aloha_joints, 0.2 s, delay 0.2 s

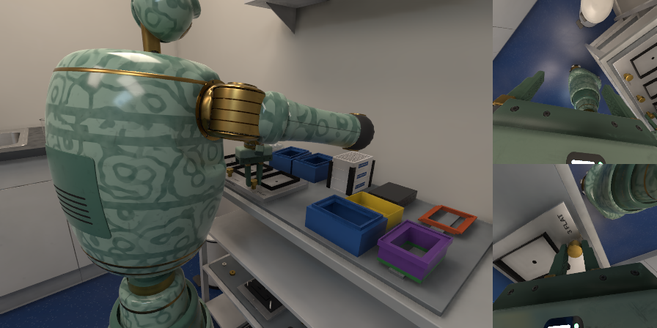R joints 84 39 -88 134 114 -113 -103, 332 -126 58, 1 0 -100, -82 57 -1, 26. L joints 134 75 -109 123 147 -121 106, 380 345 219, 0 0 -100, 29 -96 0, 110. Torso joints 305. Base. Camera -361 -533 400, 80 50 -33, 53 -85 1
[2.344, 1.305, -1.909, 2.145, 2.568, -2.114, 1.848, 1.00, 1.473, 0.681, -1.543, 2.346, 1.981, -1.976, -1.794, 0.24, 0.305, 0.000, 0.000, 0.000]

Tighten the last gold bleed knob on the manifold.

[2.341, 1.303, -1.909, 2.144, 2.566, -2.111, 1.847, 1.00, 1.565, 0.679, -1.643, 2.345, 1.947, -1.871, -0.941, 0.12, 0.305, 0.000, 0.000, 0.000]
